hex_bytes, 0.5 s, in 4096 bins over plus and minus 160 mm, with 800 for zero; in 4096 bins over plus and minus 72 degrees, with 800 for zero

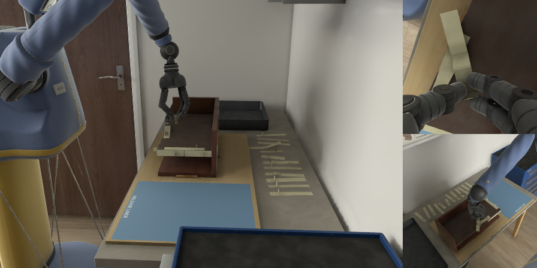R -107 459 1490, 9 97 -22, 93 0 37, 1, tips 0 -15 175, 15 6 177, -15 10 176. Base. Camera 649, 0 34 94, 100 0 0

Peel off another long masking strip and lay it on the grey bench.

803809801800800800FFF800800800800800800800800800800800800
